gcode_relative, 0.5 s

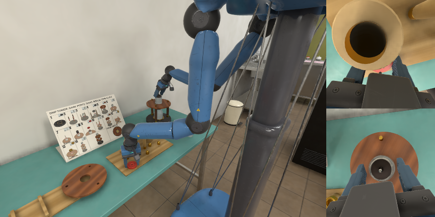R 673 -62 229, 46 11 -88, 22 -97 0, 65. L 336 373 23, 13 -5 -99, -34 -94 0, 52. Base. Camera -312 683 662, 71 -57 -41, -62 -78 1

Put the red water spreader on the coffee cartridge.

T1 G91 G1 X-24.5 Y-13.0 Z32.0 A-0.3 B0.8 C-1.5 S64.8
T2 G91 G1 X0.4 Y-1.5 Z55.0 A0.1 B0.0 C-0.2 S42.6
